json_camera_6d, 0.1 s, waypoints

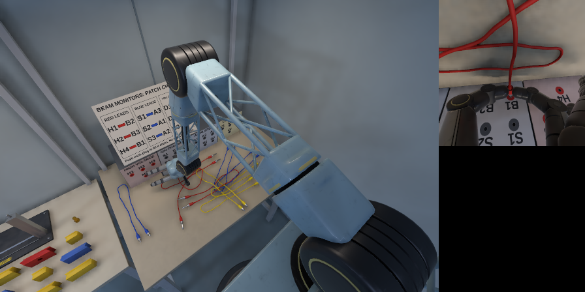R -262 131 1104, -47 19 86, -79 34 -50, 5, tips 0 -18 160, 30 126 155, 0 10 160, -30 124 158. Camera 952, 0 -67 -75
{"arm": {"position": [-0.262, 0.131, 1.104], "rotation": [0.391, 0.921, 0.005, -0.794, 0.339, -0.505], "gripper": 0.005, "thumb": [0.000, -0.018, 0.160], "index": [0.030, 0.126, 0.155], "middle": [0.000, 0.010, 0.160], "ring": [-0.030, 0.124, 0.158]}}

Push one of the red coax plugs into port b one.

{"arm": {"position": [-0.273, 0.123, 1.109], "rotation": [0.391, 0.920, 0.008, -0.792, 0.341, -0.506], "gripper": 0.000, "thumb": [0.000, 0.000, 0.148], "index": [0.030, 0.128, 0.153], "middle": [0.000, -0.014, 0.143], "ring": [-0.030, 0.126, 0.156]}}
